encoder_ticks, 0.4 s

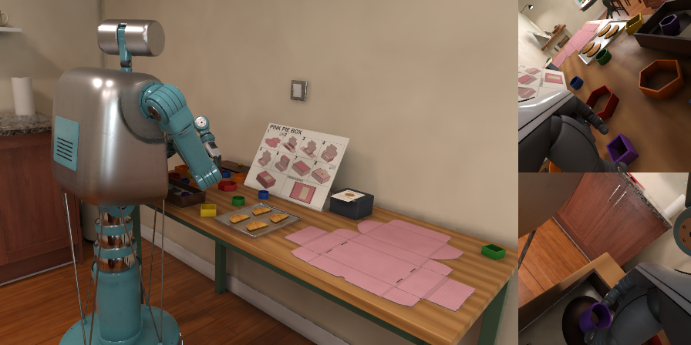R joints 39 2 -69 107 44 -78 -19, 265 134 43, 0 0 -100, -17 99 0, 17, tips 15 24 124, 15 68 125, 6 45 63. L joints 52 17 -44 78 70 -80 -56, 503 59 46, 0 1 -100, 5 100 1, 29, tips 15 -16 124, 15 -77 126, 6 -44 74. Torso joints 287. Base. Camera -640 -1313 562, 70 66 -28, 70 -72 4
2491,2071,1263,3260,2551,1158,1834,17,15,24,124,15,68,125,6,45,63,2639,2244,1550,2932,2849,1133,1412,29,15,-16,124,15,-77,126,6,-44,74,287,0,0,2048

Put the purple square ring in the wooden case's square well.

2487,2071,1258,3249,2547,1169,1826,2,15,37,121,17,56,122,6,45,63,2632,2240,1547,2917,2845,1145,1398,29,15,-16,124,15,-77,126,6,-44,74,287,0,0,2048
